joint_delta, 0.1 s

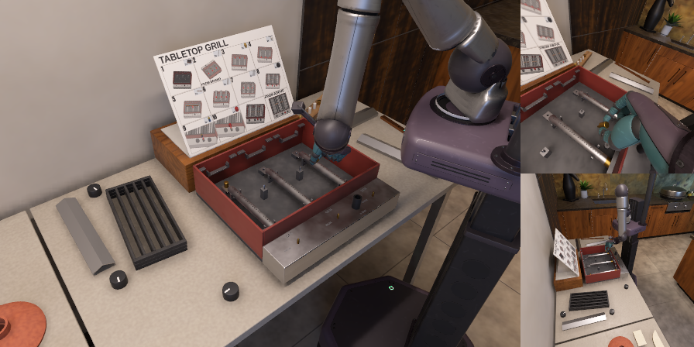R joints -36 49 10 123 118 -53 30, 354 98 187, 39 -7 -92, -17 -99 0, 3, tips 15 34 123, 16 60 124, 7 45 65, -10 42 58, -22 41 52. Torso joints 869. Base. Camera 57 907 833, 39 -67 -64, -86 -51 1

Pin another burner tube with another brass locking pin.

R623485483487491537336497t500502499i500498499m500500500r500500500l500500500 B500500500
